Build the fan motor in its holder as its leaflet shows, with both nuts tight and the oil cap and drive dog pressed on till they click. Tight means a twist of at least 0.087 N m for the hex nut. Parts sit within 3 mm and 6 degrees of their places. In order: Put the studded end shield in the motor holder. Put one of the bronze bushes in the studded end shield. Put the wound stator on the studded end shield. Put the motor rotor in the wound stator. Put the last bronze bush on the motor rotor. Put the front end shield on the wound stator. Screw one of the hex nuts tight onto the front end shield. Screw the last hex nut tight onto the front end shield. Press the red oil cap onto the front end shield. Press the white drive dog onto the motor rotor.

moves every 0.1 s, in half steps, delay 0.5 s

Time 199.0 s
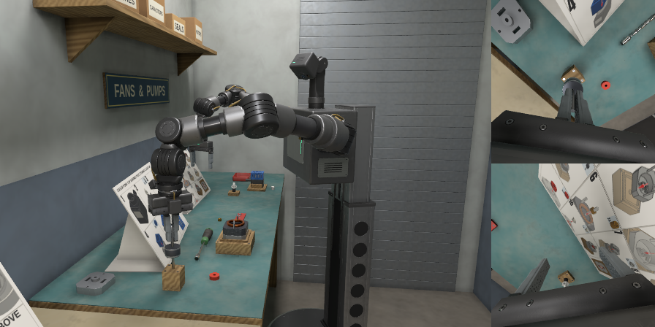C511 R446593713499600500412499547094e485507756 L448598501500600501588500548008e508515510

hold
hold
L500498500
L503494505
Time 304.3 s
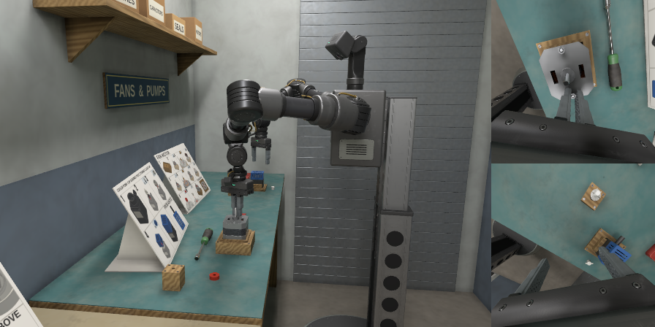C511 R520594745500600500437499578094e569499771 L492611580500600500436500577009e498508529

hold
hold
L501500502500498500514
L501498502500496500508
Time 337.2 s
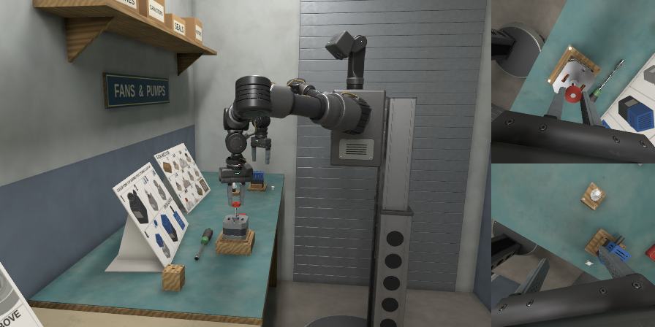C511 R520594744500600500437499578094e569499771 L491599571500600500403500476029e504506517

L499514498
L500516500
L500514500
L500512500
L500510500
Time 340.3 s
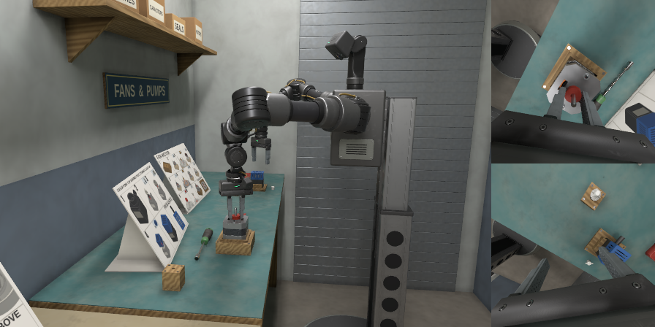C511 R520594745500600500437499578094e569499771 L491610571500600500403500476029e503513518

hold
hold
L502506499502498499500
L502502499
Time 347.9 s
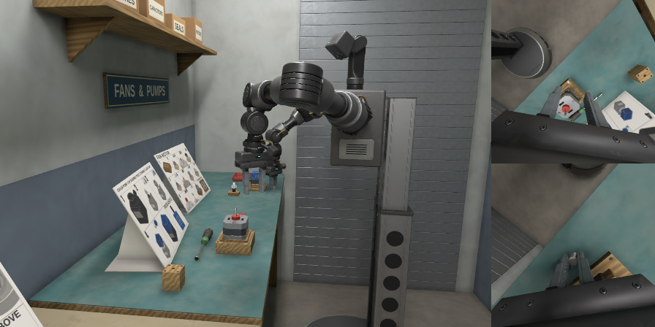C511 R539636773500600500434500425017e586527781 L506580541500600500410500457042e532498488

R458420425499518498500 L500500500
R450426413499522498500
R449438411501522497500
R455452420499522498500e434470472
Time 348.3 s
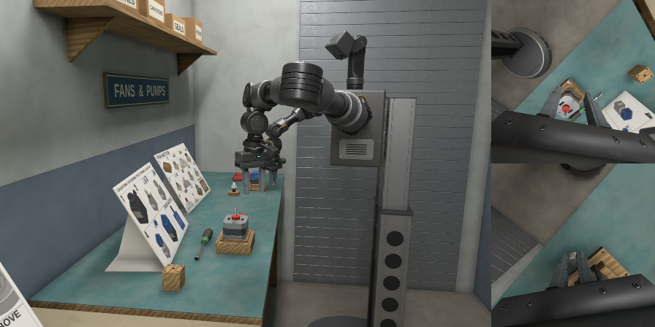C511 R538624771499600500432500426017e589521782 L506580541500600500410500457042e532498488

R465468439500516500500
R477484460500510500500
R490496480
hold
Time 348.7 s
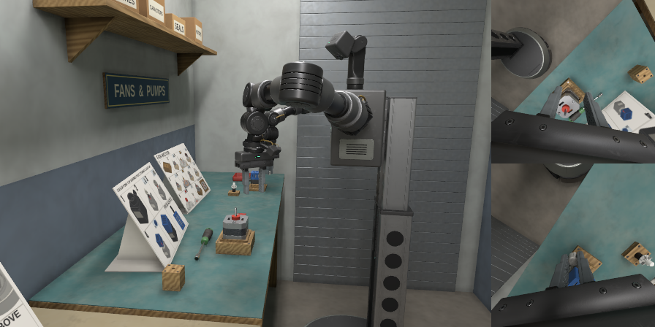C511 R530608755499600500423500436017e578515778 L506580541500600500410500457042e532498488

R500500500
hold
hold
B500500503
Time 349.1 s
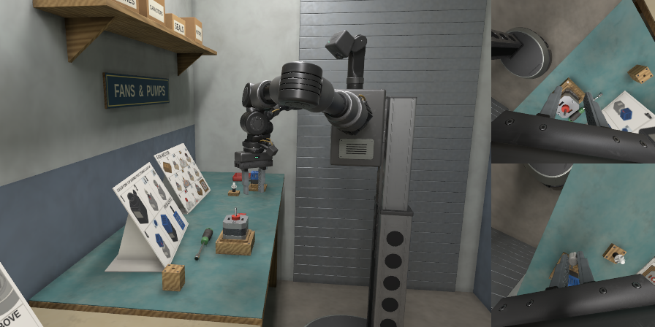C511 R523602743500600500417500445017e570512774 L506580541500600500410500457042e532498488

B501500514
B501500529
R498498497 L501500497 B502500544
B502500555
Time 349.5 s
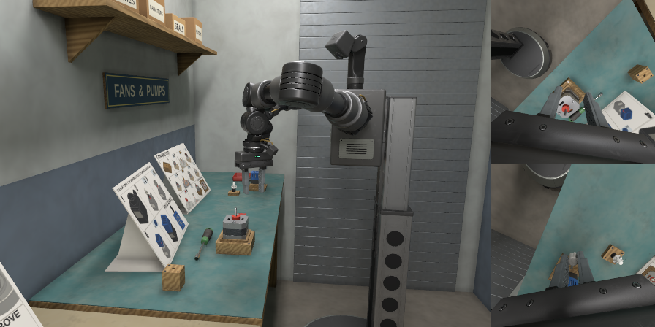C511 R523602743500600500417500445017e570512774 L506580541500600500410500457042e532498488

R497498495 L501502494 B503500564
B503500572
B504500573
L503498501500498500500 B503500572
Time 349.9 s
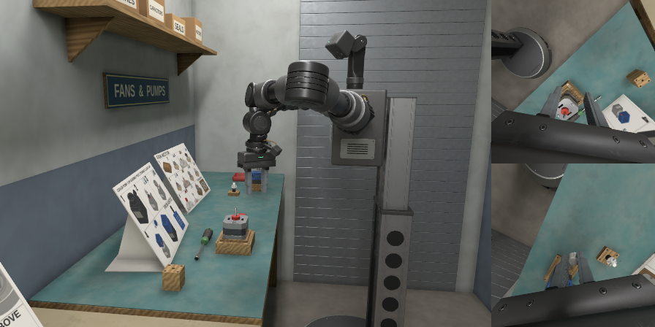C511 R514603736500600500421500438017e559512770 L512579533500600500413500450042e542498482

B503500568
B503500563
L500500500 B503500551
B502500539
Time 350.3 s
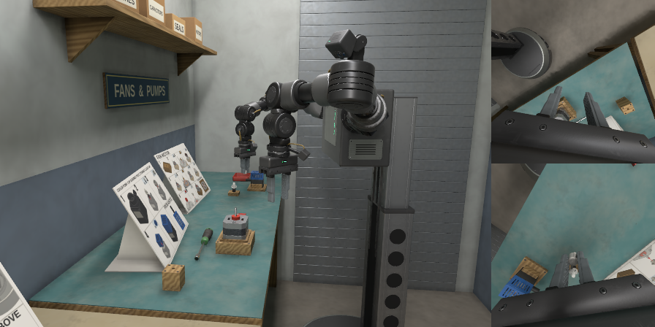C511 R494602715500600500433500425017e528512755 L528580515500600500423500436042e572498470

B501500525
R501500504 L498498504
R502500506 L498498504500502500500
hold
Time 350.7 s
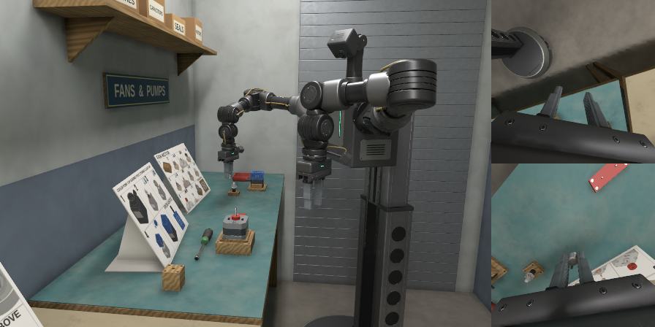C511 R476602688500600500451500413017e504512736 L552580499500600500439500421042e599498464

hold
R502500499
hold
hold
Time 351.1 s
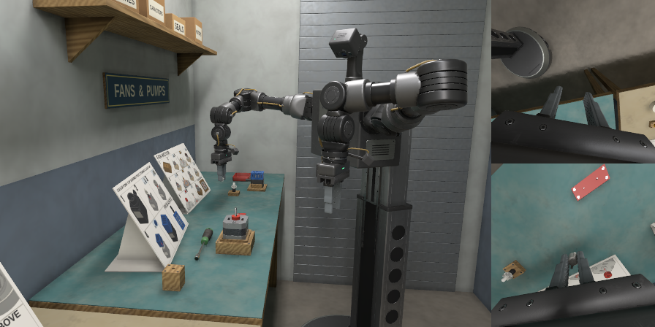C511 R473602682500600500454500411017e499512732 L557580496500600500442500418042e606498464

hold
R501492487500504500500e494486487
R504480469500506500500e488472474
R508464442500512500500e480462458
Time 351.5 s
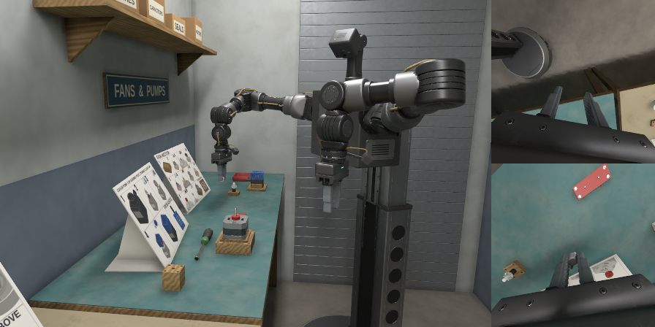C511 R473602682500600500454500411017e499512732 L557580496500600501442501419042e606498464

R512454420500518500500e475450440
R515454399500522500500e466450419
R517464386500524500500e465464406
R519478375500526500500e462480394
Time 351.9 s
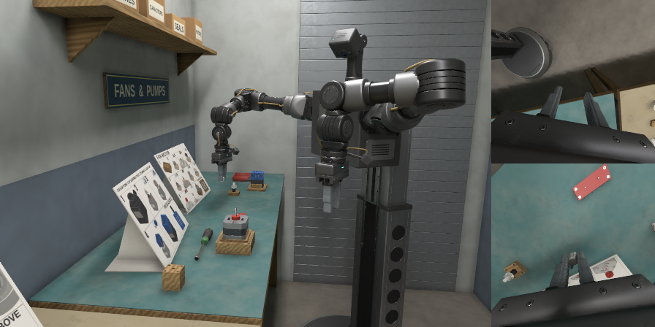C511 R473601679500600500452500412017e498509730 L556579497500600500442500419042e606498464

R518492371499528498500e465494384
R517496369499528498500e471498383
R518500371500528500500e483492375
R521498372500526500500e493484373
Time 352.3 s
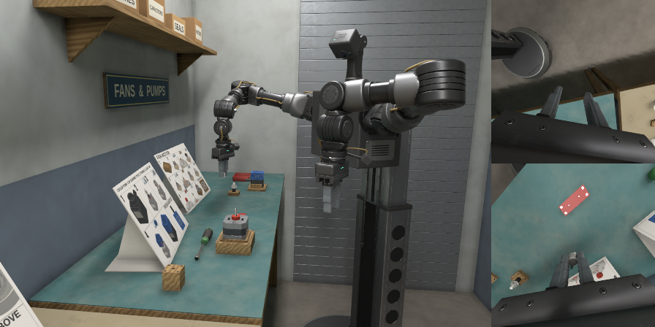C511 R476593663500600500442500419017e492500714 L557579497500600500442500419042e605498464

R520496370498526501500e500490376
R521496367498528501500e506502377
R520500370498528501500e511510378
R520500373500526500500e519514380
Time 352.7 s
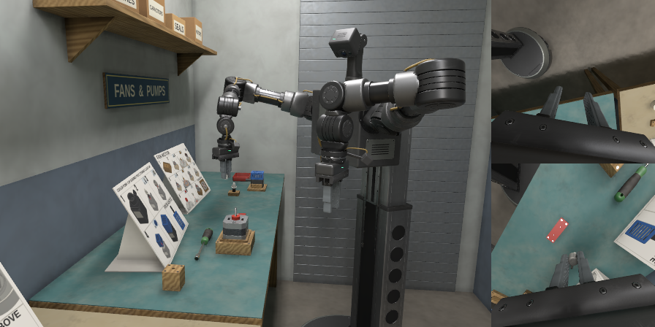C511 R480591636500600500426501432017e486498688 L556580497500600500442500419042e605498464

R520500373498526501500e529514380
R519504380498526501500
R516504389498524501500
R512510413498518501500
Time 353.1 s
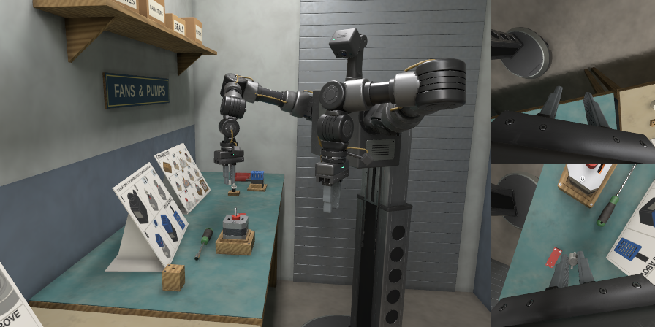C511 R486590605500600500413500450017e488498662 L557580497500600500442500419042e606498464

R507518438498514501500
R504526469
R499526491
R498520501500500500500
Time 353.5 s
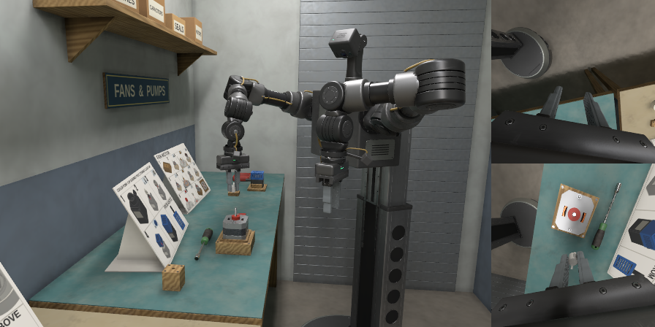C511 R489591583500600500406500465017e495502638 L557580496500600500442500419042e606498464

R499514503
hold
hold
hold
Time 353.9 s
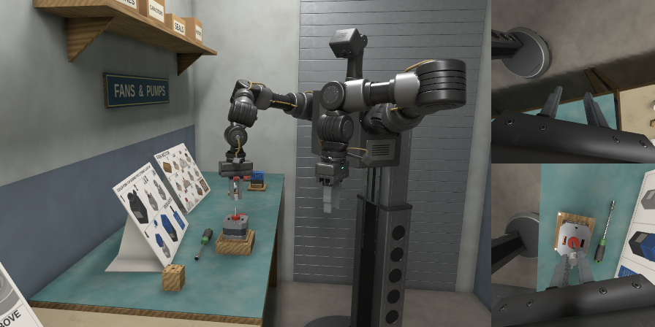C511 R491596571500600500404500473017e499507629 L557580496500600500442500419042e606498464

hold
hold
R499504498
R499506496
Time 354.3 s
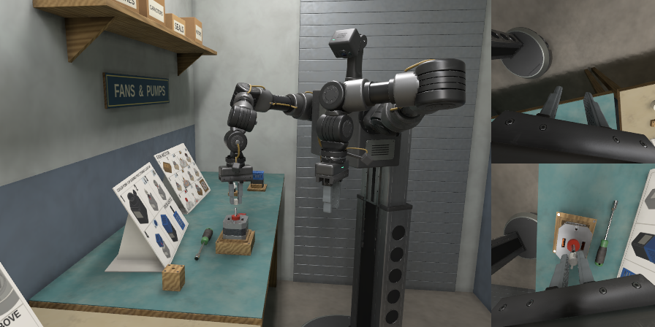C511 R491597572500600500404500473017e499508629 L557580496500600501442500419042e606498464

R500508493
R501508494
R499508496
R501506497
R502504499
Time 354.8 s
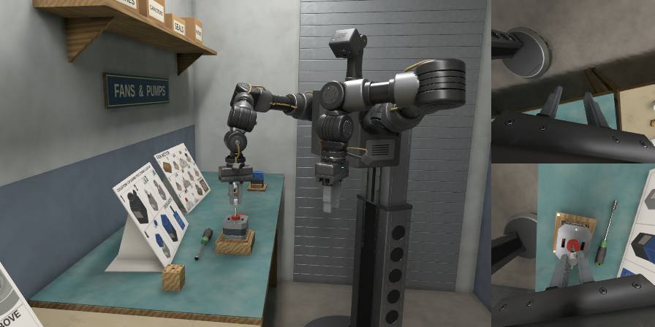C511 R491598571500600500404500473017e500508628 L557580497500600500442500419042e606498464

R501504502
hold
R499502503
R498502501
